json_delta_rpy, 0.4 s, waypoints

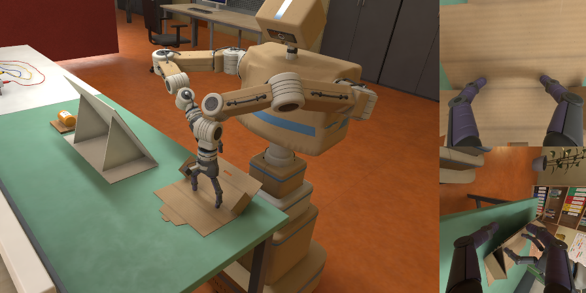R 328 -56 76, 2 79 -62, 2 61 79, 48, tips 0 -33 146, 0 32 146. L 466 52 17, 0 1 -100, -2 -100 -1, 96, tips 0 57 145, 0 -56 147. Base. Camera 1053 690 695, -61 -62 -49, -73 68 6

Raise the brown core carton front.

{"right": {"position": {"x": 0.6, "y": 4.9, "z": -0.3}, "rotation": {"roll": 0.0, "pitch": 0.0, "yaw": -0.1}, "thumb": {"thumb_x": 0.0, "thumb_y": 0.2, "thumb_z": 0.0}, "index": {"index_x": 0.0, "index_y": 0.2, "index_z": 0.0}}, "left": {"position": {"x": -0.6, "y": 0.2, "z": -8.1}, "rotation": {"roll": -0.8, "pitch": 0.2, "yaw": -0.4}, "thumb": {"thumb_x": 0.0, "thumb_y": 0.0, "thumb_z": 1.0}, "index": {"index_x": 0.0, "index_y": 1.1, "index_z": 0.0}}}
